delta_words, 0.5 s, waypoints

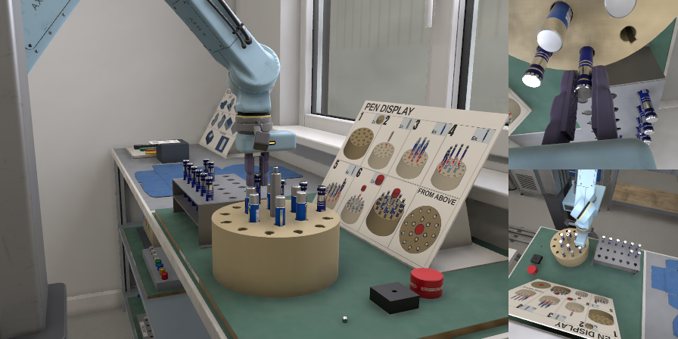R -2 196 865, 0 100 0, -93 0 -36, 14. Camera 350, 0 20 98, 100 0 0

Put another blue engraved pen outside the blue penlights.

R down 11 tipaway 0 close 5
